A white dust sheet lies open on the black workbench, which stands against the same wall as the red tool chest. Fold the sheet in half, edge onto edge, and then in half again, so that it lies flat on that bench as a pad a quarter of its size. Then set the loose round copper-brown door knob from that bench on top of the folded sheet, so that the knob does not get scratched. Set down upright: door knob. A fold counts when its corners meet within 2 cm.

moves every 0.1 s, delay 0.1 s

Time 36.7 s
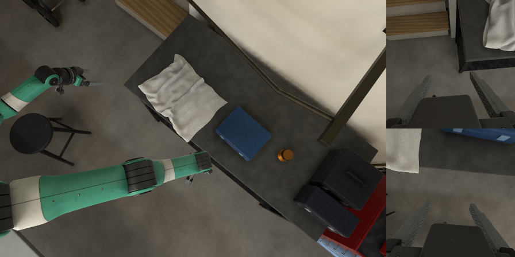C579 R505753259500600500577500436080e463649248 L382752362531588537577500436080e327676295

hold
B500501497
B499502489
B498504477
B497506465
B497508454
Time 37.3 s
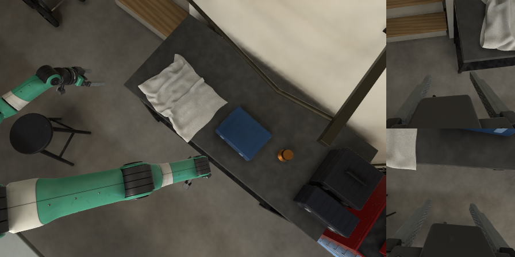C579 R503753251500600500573500432080e460649243 L386752361533588535573500432080e328676298

B496509444
B496511435
B495512428
B495514422
B494514418
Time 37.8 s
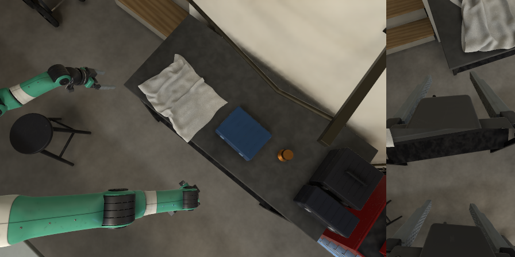C579 R490753223500600500556500417080e447649224 L402752356540588527556500417080e331676308

B494515416
B494515416
B495515417
B495514420
B495513424
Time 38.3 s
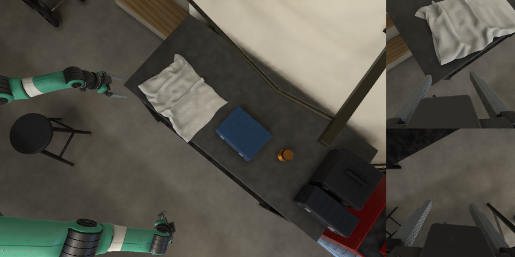C579 R466753192500600500530500404080e424649206 L420752346546588514530500404080e337676320

B495511431
B496510439
B497509448
B497507458
B497505470
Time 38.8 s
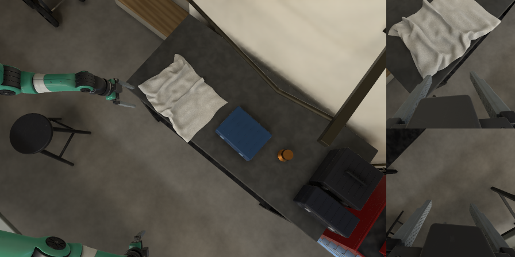C579 R443753176500600500509500400080e406649198 L430752335548588505509500400080e344676327

B498503482
hold
hold
hold
hold
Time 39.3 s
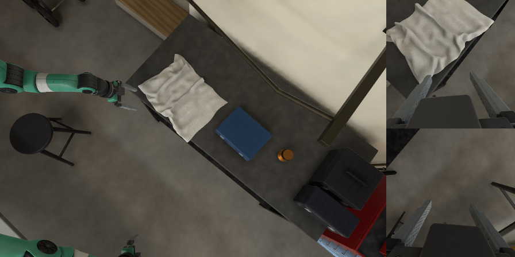C579 R440753173500600500506500400080e403649197 L431752333548588503506500400080e345676328

L513493507499499498500
L526486515498498495500
L537479523497497493500
L540476528498497492500
L540474531498497491500
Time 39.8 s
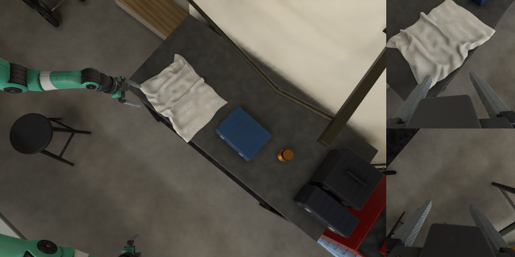C579 R440753173500600500506500400080e403649197 L440747338553585502508497400080e350676328

L539472534499497491500
L538470537499497491500
L537468540500497490500
L535467542500497490500
L533466545501497490500
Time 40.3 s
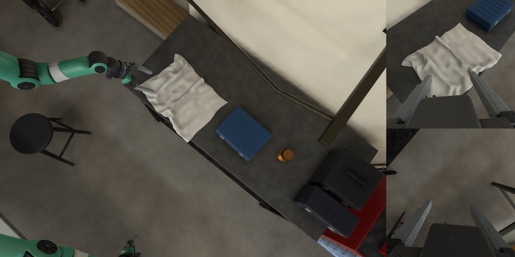C579 R440753173500600500506500400080e403649197 L455736352563578503511494401080e359675332

L530464547501497490500
L528462549502498489500
L525461551503497489500
L522460553504497489500
L519458555504497489500
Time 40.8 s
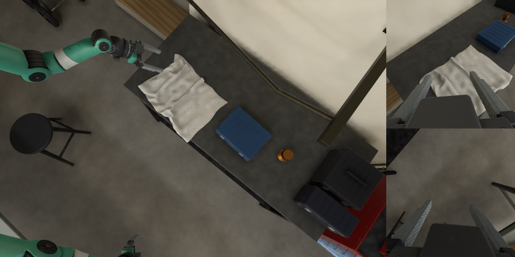C579 R440753173500600500506500400080e403649197 L465722371573568507514495401080e367673339

L517457557505497489500
L514456559506497489500
L510457557506497490500
L506467542
L503481525503498496500
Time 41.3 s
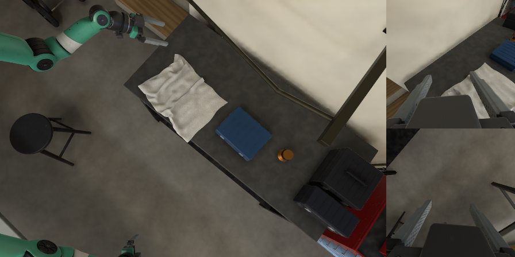C579 R440753173500600500506500400080e403649197 L471706392581557513517499401080e372670347

L501492510
hold
hold
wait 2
R502500501
R508499505499499499500
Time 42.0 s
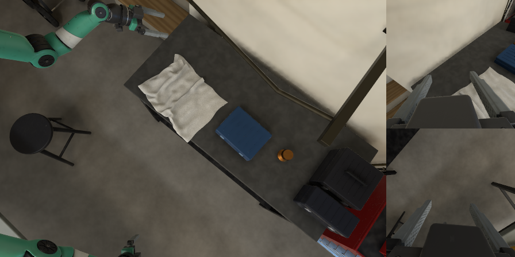C579 R440753173500600500506500400080e403649197 L471704395581556515518500402080e373669348

R517498512498497498500
R527497521497495497500
R537495530496493495500
R547493542495491493500e511504531
R555490555495489491500e510506539
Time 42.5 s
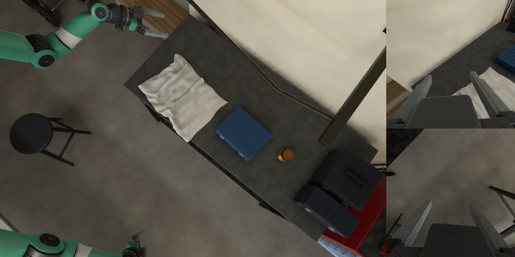C579 R446752178503600497510497401080e405650201 L471704395581556515518500402080e373669348

R561487569495488489500e508509546
R563484585496486487500e506509552
R563480600497485485500
R558477617498484483500 L500500500
R550473632501483482500
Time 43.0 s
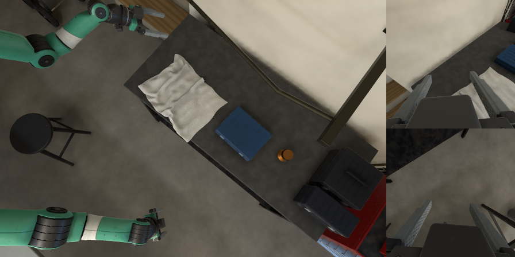C579 R469747204518598492525488404080e408652219 L471704395581556515518500402080e373669348

R538470645503482481500
R523467656506481481500
R507464663508481481500
R488461666511480482500
R471459664514480484500
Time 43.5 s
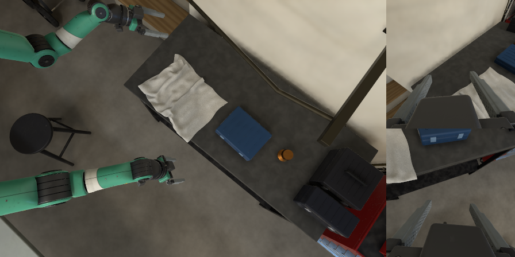C579 R483734265544590503544482412080e401657247 L471704395581556515518500402080e373669348

R454458658515480486500
R440458648517481488500
R429459635517482490500
R423460620517482492500
R421463604516483494500
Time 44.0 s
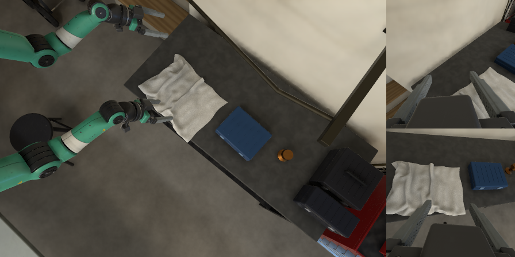C579 R464718322554578531562488422080e386660262 L471704395581556515518500402080e373669348

R423466587515485496500
R429471571513487498500
R438476555511489499500
R451481541509492500500
R465487527506494500500
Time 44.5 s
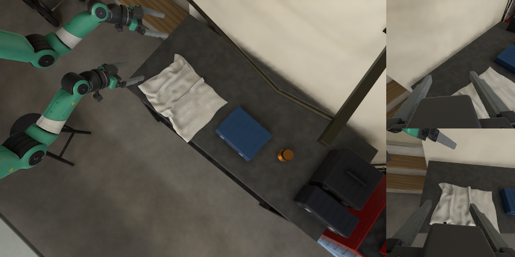C579 R439707351551569552574496432080e376662267 L471704395581556515518500402080e373669348

R480492515504496500500
hold
R497499502
hold
hold
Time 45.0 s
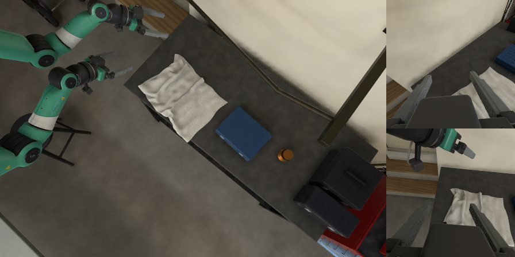C579 R430704358548565558577500436080e373663267 L471704395581556515518500402080e373669348

hold
L500501500
R500503500e500503500 L500503500e500503500
R500507500e500508500 L500508500e500508500
R500514500e500514500 L500513500e500514500
R500520500e500520500 L500520500e500520500
R500526500e500525500 L500525500e500525500
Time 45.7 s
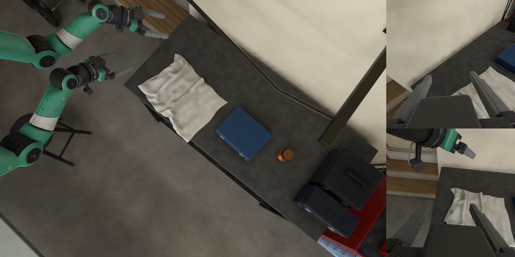C579 R430706358548565559577500437080e373666267 L471706395581556515518500402080e373672348

R500531500e500528500 L500531500e500528500
R500535500e500529500 L500535500e500529500
R500534500e500529500 L500534500e500529500
R500532500e500529500 L500532500e500529500
R500529500e500529500 L500530500e500529500
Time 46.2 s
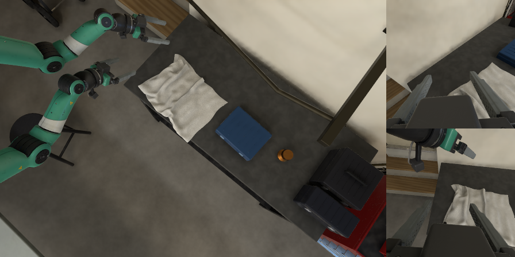C579 R430718358548565559577500437080e373677267 L471718395582556515518500402080e373683348

R500529500e500529500 L500530500e500529500
R500528500e500529500 L500528500e500529500
R500529500e500529500 L500529500e500529500
R500529500e500529500 L500528500e500529500
R500528500e500529500 L500528500e500529500
